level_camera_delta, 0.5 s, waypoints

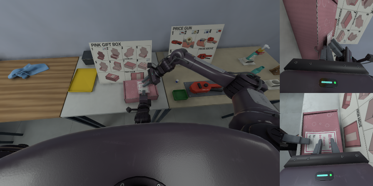R 28 554 376, -63 77 -9, -14 0 99, 28. L 27 560 305, 5 34 94, -4 -94 34, 0. Base. Camera 649, 0 88 47, 100 0 0

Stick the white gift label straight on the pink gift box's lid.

R500507500500500500500 L500500499500500500501 B500500500
